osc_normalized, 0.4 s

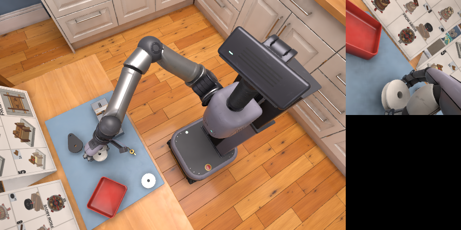R 584 -113 849, 0 0 -100, 100 4 0, 49, tips 13 9 105, 20 71 105, 5 70 105, -8 36 47. Base. Camera 442 142 1640, -23 -31 -92, -87 49 6

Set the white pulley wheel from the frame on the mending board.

[0.002, 0.001, -0.093, 0.000, 0.000, 0.000, 0.13, -0.007, -0.112, 0.014, 0.006, 0.060, 0.005, 0.000, 0.053, 0.010, 0.000, 0.000, 0.000, 0.000, 0.000, 0.000]
